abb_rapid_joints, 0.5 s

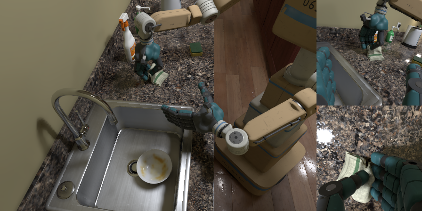R joints 33 36 67 -148 100 -139, 579 -475 935, 3 -3 -100, 71 -70 4, 2, tips 0 -13 177, 43 14 183, 14 14 183, -14 14 183, -43 14 183. L joints 47 -4 27 91 -74 -5, 595 -168 989, 0 -99 -11, -97 -2 23, 156, tips 0 97 180, 43 -93 183, 14 -93 183, -14 -93 183, -43 -93 183. Torso joints 636. Camera 974 258 1650, -32 -56 -77, -81 58 -8
T_ROB_R: MoveAbsJ [32.9,35.7,67.1,-148.4,100.2,-139.2], vmax, fine, tool0;
T_ROB_R: g_MoveTo 1.8;
T_ROB_R: Set_thumb [0.0,-13.3,177.3];
T_ROB_R: Set_index [42.7,14.3,182.6];
T_ROB_R: Set_middle [14.2,14.4,182.7];
T_ROB_R: Set_ring [-14.2,14.3,182.7];
T_ROB_R: Set_little [-42.7,14.3,182.6];
T_ROB_L: MoveAbsJ [47.4,-4.3,27.0,91.0,-74.1,-4.7], vmax, fine, tool0;
T_ROB_L: g_MoveTo 156.4;
T_ROB_L: Set_thumb [0.0,96.6,180.2];
T_ROB_L: Set_index [42.7,-93.4,183.4];
T_ROB_L: Set_middle [14.2,-93.4,183.4];
T_ROB_L: Set_ring [-14.2,-93.4,183.4];
T_ROB_L: Set_little [-42.7,-93.4,183.4];
Set_torso [635.5];

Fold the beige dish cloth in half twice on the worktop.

T_ROB_R: MoveAbsJ [29.2,37.4,79.3,-149.0,100.6,-137.0], vmax, fine, tool0;
T_ROB_R: g_MoveTo 0.0;
T_ROB_R: Set_thumb [0.0,0.0,171.3];
T_ROB_R: Set_index [42.7,7.4,180.6];
T_ROB_R: Set_middle [14.2,7.7,179.7];
T_ROB_R: Set_ring [-14.2,7.7,179.7];
T_ROB_R: Set_little [-42.7,7.4,180.6];
T_ROB_L: MoveAbsJ [47.4,-4.3,26.9,91.0,-74.0,-4.7], vmax, fine, tool0;
